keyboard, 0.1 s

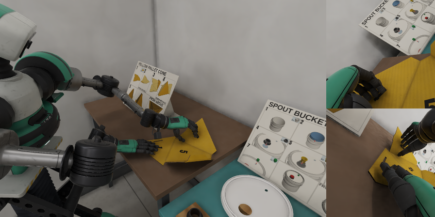R -146 609 682, 25 97 8, 92 -26 28, 30, tips 56 104 74, 27 144 96, 4 154 101, -18 145 97, -40 122 85. L 99 540 734, 43 88 18, -89 45 -7, 43, tips 14 -17 125, 21 -75 125, 4 -76 125, -12 -76 122, -28 -79 110. Base. Camera 1392, -2 46 89, 100 4 0

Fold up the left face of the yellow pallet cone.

R> a1 f4 x14 middle 1 -1 1 L> d2 r15 w3 k1 j3 z37 thumb 0 8 -2 index 0 -5 0 middle 0 -5 0 ring 0 -6 0 little 0 -4 -2
